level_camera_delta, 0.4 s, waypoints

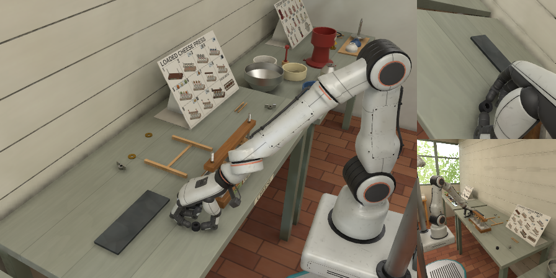R -38 933 895, -1 100 0, -99 -1 15, 13, tips 25 42 155, 25 90 156, 9 62 106, -14 57 94, -30 56 85. Camera 1772, 0 56 83, 100 0 0

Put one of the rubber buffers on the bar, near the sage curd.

R500500500500500500496t500500500i500496500m500500500r500500500l500500500
